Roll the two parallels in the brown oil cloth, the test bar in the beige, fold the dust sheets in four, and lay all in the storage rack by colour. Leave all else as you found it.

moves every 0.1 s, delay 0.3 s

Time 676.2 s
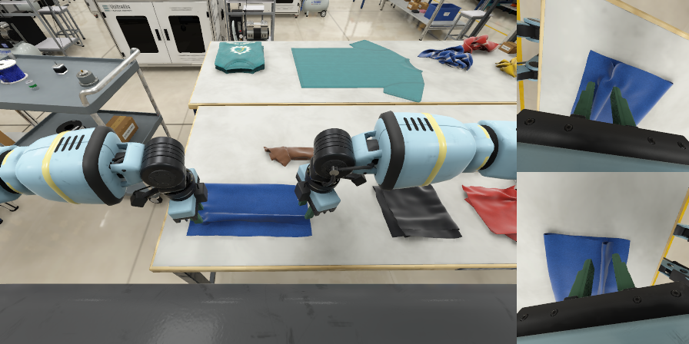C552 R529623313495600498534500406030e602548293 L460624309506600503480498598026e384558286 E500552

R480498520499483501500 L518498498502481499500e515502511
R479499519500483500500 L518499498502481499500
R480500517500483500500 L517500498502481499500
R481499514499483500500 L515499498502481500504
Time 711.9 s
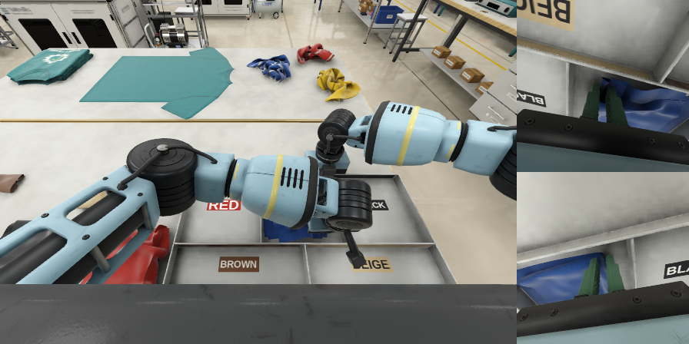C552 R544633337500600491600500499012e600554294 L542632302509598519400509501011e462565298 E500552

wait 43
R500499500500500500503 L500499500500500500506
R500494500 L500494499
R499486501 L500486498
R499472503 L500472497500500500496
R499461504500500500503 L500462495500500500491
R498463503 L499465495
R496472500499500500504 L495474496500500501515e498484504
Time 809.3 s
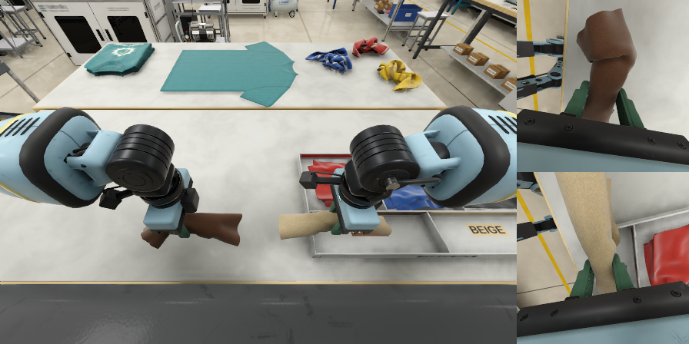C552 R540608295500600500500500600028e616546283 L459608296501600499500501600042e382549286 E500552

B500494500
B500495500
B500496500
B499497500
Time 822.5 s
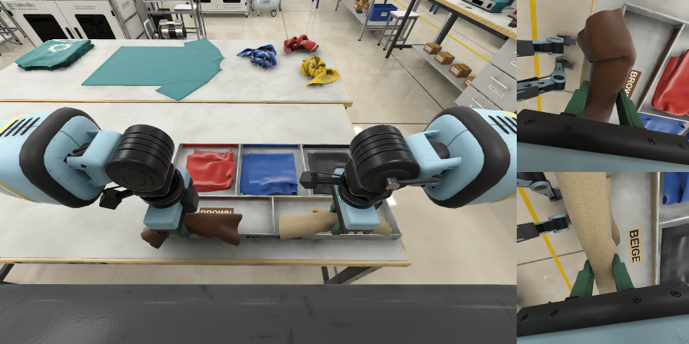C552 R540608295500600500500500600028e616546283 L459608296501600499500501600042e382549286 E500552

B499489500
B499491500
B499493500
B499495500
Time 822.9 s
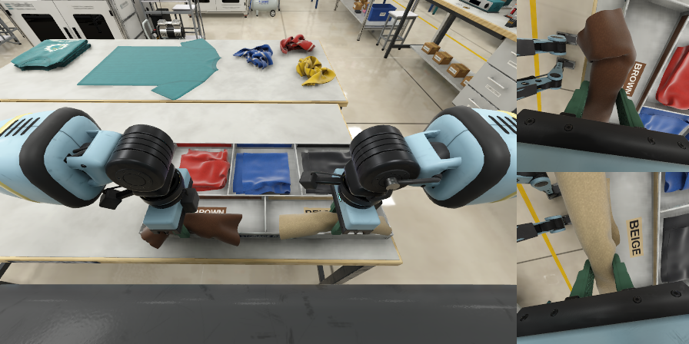C552 R540608295500600500500500600028e616546283 L459608296501600499500501600042e382549286 E500552

B499496501
hold
hold
hold
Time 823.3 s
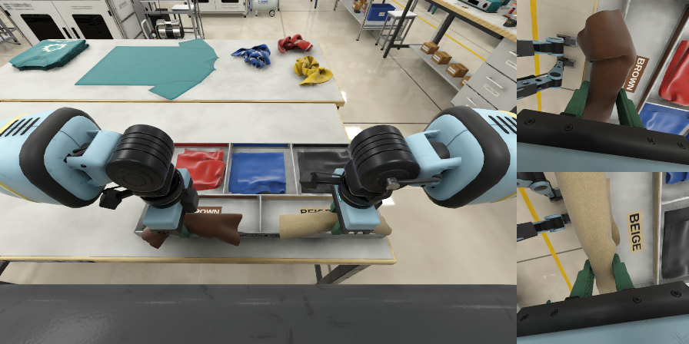C552 R540608295500600500500500600028e616546283 L459608296501600499500501600042e382549286 E500552

hold
hold
hold
hold
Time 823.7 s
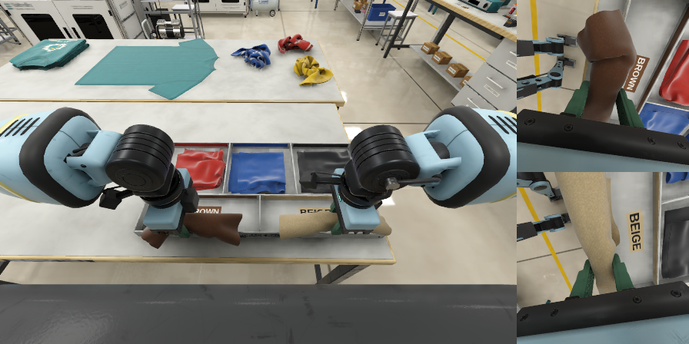C552 R540608295500600500500500600028e616546283 L459608296501600499500501600042e382549286 E500552

hold
hold
hold
hold
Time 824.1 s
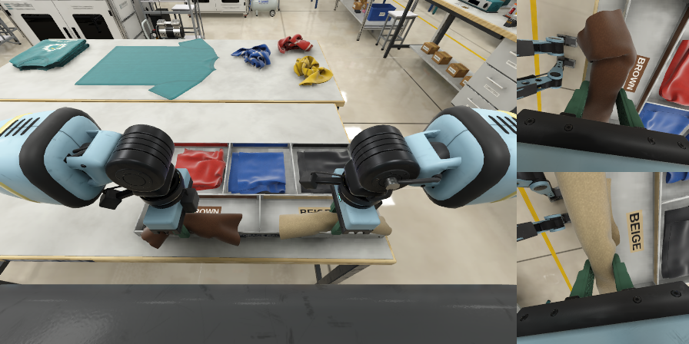C552 R540608295500600500500500600028e616546283 L459608296501600499500501600042e382549286 E500552

hold
hold
hold
R499504499 L499504500
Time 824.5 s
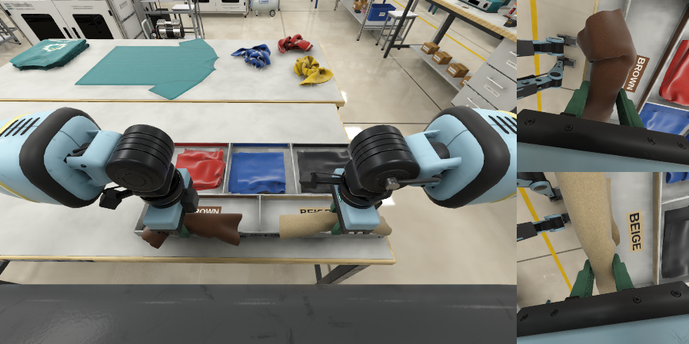C552 R540608295500600500500500600028e616546283 L459608296501600499500501600042e382549286 E500552

R497510498 L499510500500501500500
R496517499500501500500 L499516502
R497521500500502500500 L499519504500501500500
R498522503 L499521506500501500500
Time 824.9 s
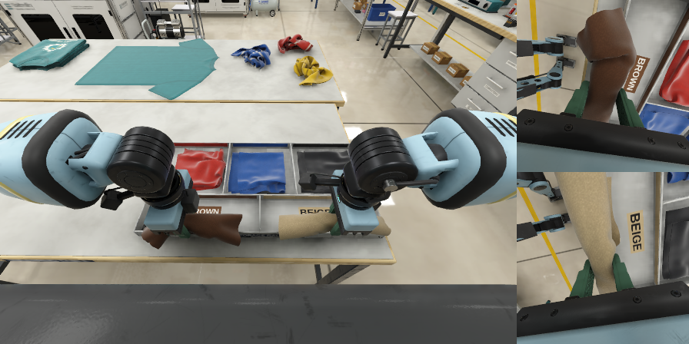C552 R539611295500600500500500600028e616547284 L458610296501600499501501600042e382551286 E500552

R498519508 L499520510500501500500
R499516513 L499517515
R501512517 L500513519
R501508518 L500508520
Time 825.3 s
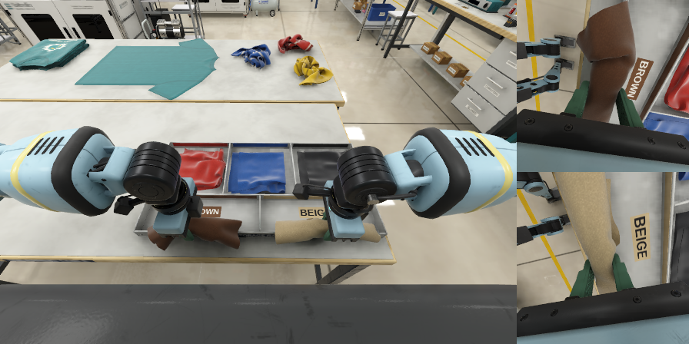C552 R538620297500600500502500600028e614553285 L458620299500600500502500600042e383555285 E500552

R501505518 L500505520
R501504516 L500504517
R501505515e495499504 L500504515
R500507512e495500504 L500507512e504500503
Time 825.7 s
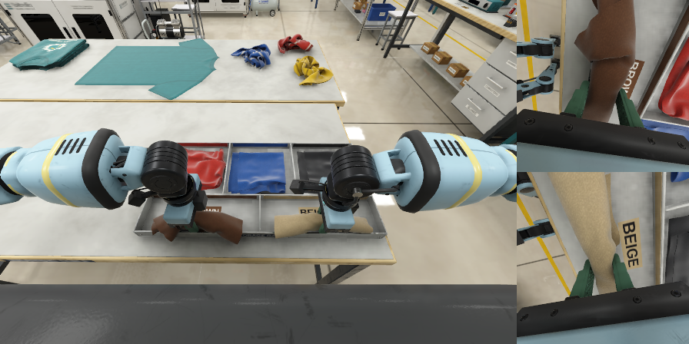C552 R539625304500600500502500600028e612555285 L458625307500600499502501600042e385558287 E500552

R500508509 L501509510e505501503
R500509506 L501509508501500500500e504503502
R500510505 L500510505e503505501
R500508505 L499508505e502504501
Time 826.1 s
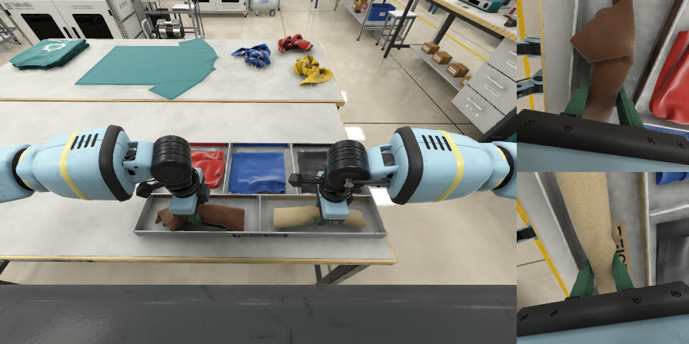C552 R539629310500600500502500600028e611556287 L458628313501600499502501600042e387559288 E500552

R499506504 L499506504e502502500
R499505503 L500505502e502502500
R500502502 L500502501e501501500
L500501500e500501501
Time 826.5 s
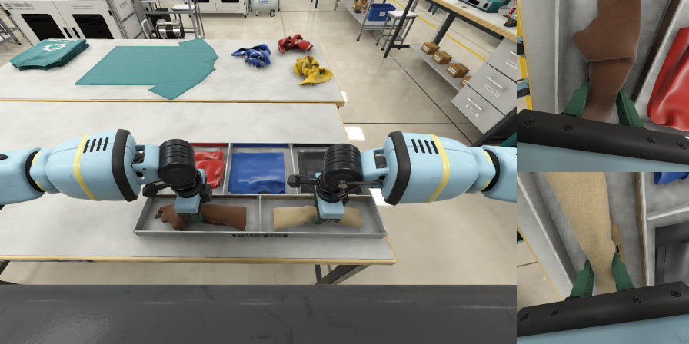C552 R539633312500600500502500600028e609558287 L458633315500600500502500600042e388561288 E500552

hold
hold
R500499500
hold
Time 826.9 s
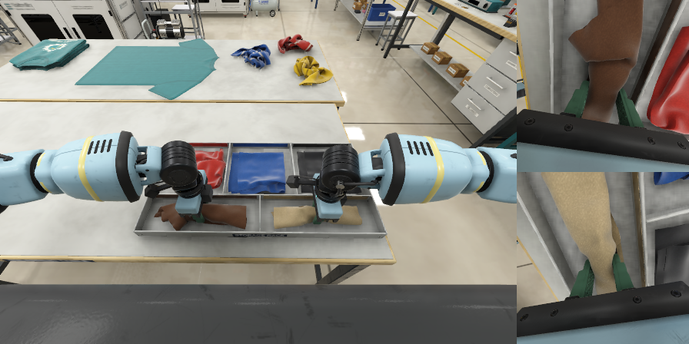C552 R539634312500600500502500600028e609558287 L458633316500600500503500600042e388561288 E500552

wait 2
L500500500
L500501500
R501500499
R501500500 L500501500
L500502500
hold
R500502500499501500515 L500501500500500500504
R500502500499501500509
R500501500500500500500
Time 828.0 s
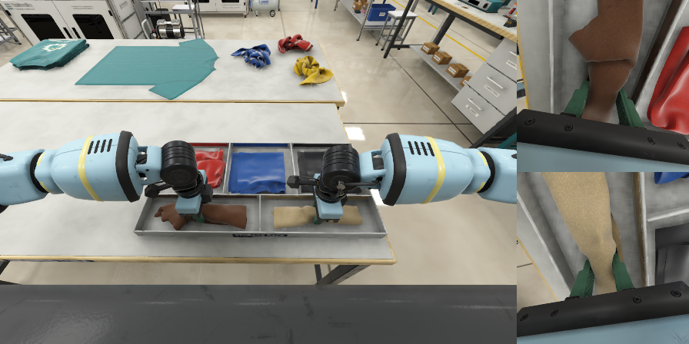C552 R539634312500600500502500600028e609558287 L458634316500600500502500600042e388561289 E500552

hold
R500500500500500500516 L500503500500500500514
L500503500500500500511
hold
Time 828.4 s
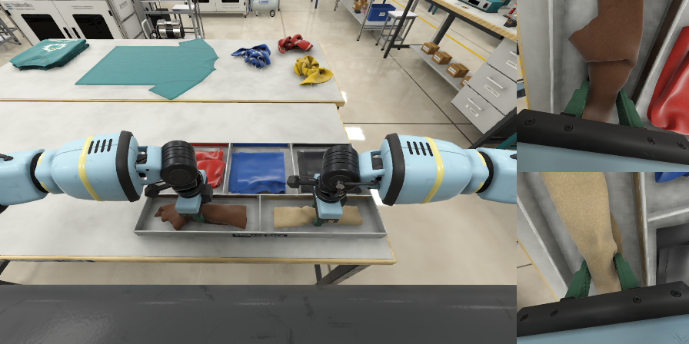C552 R539634312500600500503500600037e609558287 L458634316500600500502500600042e388561288 E500552

hold
hold
hold
hold
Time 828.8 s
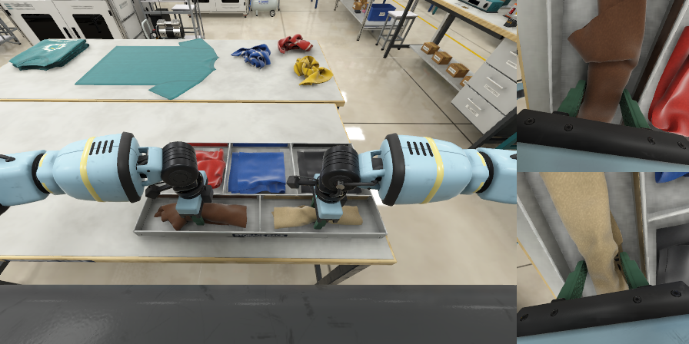C552 R539635312500600500503500600053e609559287 L458634316500600499502501600053e388561288 E500552

R500499501500500500505 L500499500500500500505
R499497501500500500504 L500498500500500500503
R499492500 L500492500
R499486500500500500503 L500486500500500500503
R500481500 L500482500
R501479500500500499512 L501481500500500500511
